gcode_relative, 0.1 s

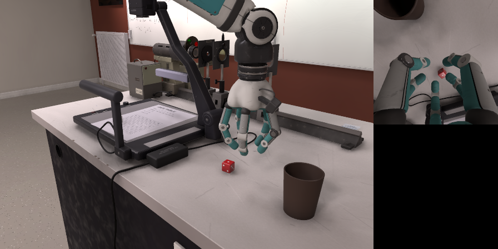R 213 -700 99, 0 0 -100, 61 79 0, 44, tips 0 -31 147, 32 -9 147, 18 23 147, -18 23 147, -29 -9 147. Camera -420 -603 379, 94 6 -35, 6 -100 -2

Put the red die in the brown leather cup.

G91 G1 X5.0 Y2.9 Z-4.3 A0.0 B0.0 C0.0 S55.5
